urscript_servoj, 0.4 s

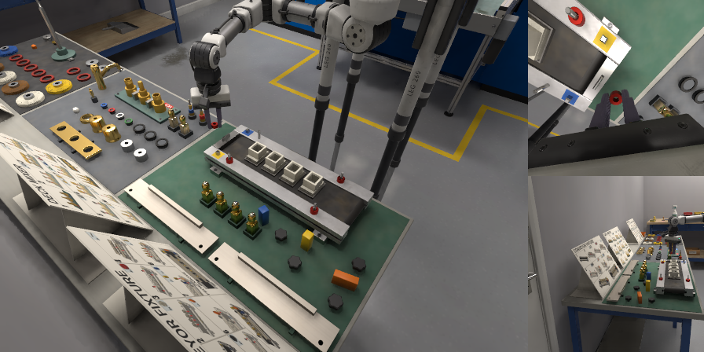R joints 97 89 -94 114 87 -87 -31, 588 -291 111, 0 0 -100, 75 -66 1, 21. Torso joints 685. Base. Camera 1120 324 715, -54 -42 -73, -61 79 0
servoj([1.6868, 1.5522, -1.6324, 1.9829, 1.5232, -1.5187, -0.5466])
rq_move(207)
set_torso([0.685])
set_base([0.000, 0.000, 0.0000])

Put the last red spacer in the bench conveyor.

servoj([1.7497, 1.5692, -1.6198, 2.1988, 1.5379, -1.5329, -0.1498])
rq_move(254)
